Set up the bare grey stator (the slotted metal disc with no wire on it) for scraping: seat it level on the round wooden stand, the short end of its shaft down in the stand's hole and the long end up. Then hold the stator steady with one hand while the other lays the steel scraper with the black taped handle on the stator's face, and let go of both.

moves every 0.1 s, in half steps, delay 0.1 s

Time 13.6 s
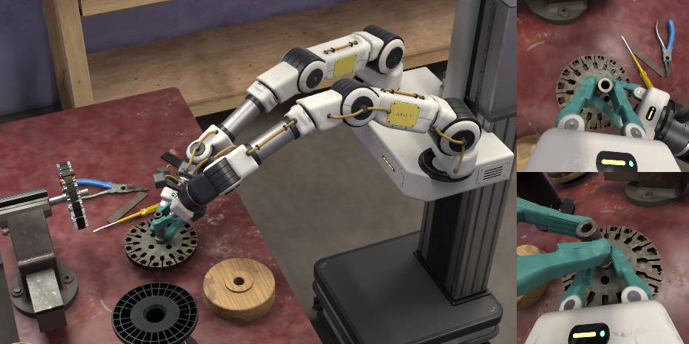C539 R444819591456544422413500549020e524769679 L444809592429570511515500599018e548753622

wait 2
R501494504 L504494501
R501490504 L504488501
R501480504 L504480501
R503470505 L504468499
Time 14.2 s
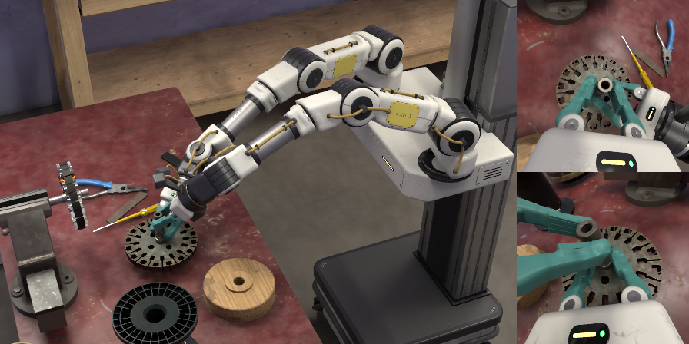C539 R444819591457545422413500549020e525769679 L443809592430570511515500599018e548753623

R508454502 L511454498
R512446500 L515444497
R513448498 L517442495
R513454498 L516452493
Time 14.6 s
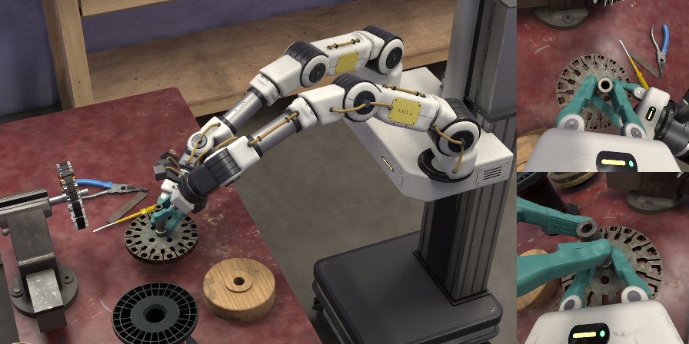C539 R446811590457544422413500548020e527763679 L445801591430570511515500599018e550749623

R508472502 L511470496
L506482499
R501490506
hold
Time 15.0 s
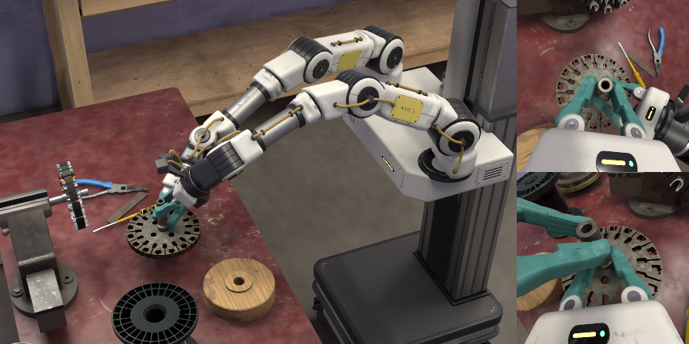C539 R446808589457545422413500548020e528762678 L446798590430570511515500599018e551748623

R505490505 L508488500
R515486497 L518484493
R527480489 L530478484
R543474478 L546472473
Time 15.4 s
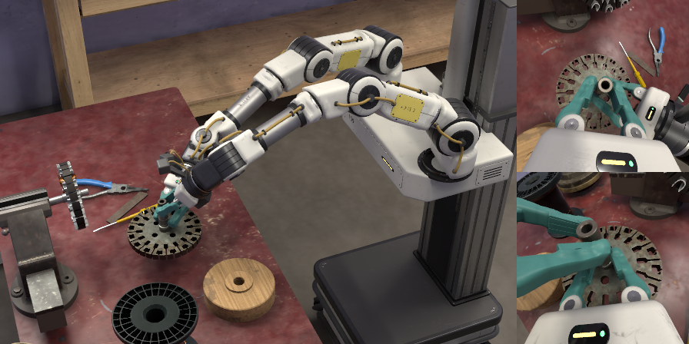C539 R449807587456544422413500549020e529760678 L448797588430570511515500599018e552746623

R555472468 L558470463
R567474460 L570472455
R572480455 L575476450
R577486452 L578482448
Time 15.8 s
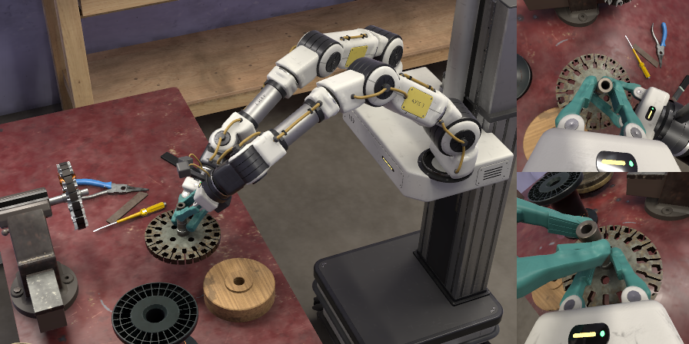C539 R464803577456544422413500549020e535755674 L463793578429570511516500599018e559738621

R577490452 L580486447e536476475
R577492452 L580490449e534480474
R575494454 L577490450e529484477
R569494459 L572490455e524488480
